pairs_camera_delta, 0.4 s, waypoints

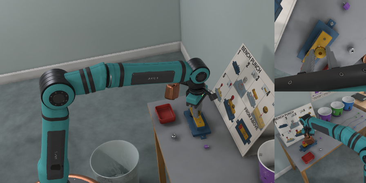R 261 91 1667, 11 77 63, -55 57 -61, 27. Camera 1228, -11 -77 -63

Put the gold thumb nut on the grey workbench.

position x=-90 y=+80 z=-102 rotation rx=+0.0 ry=+0.1 rz=+0.0 grip=-27
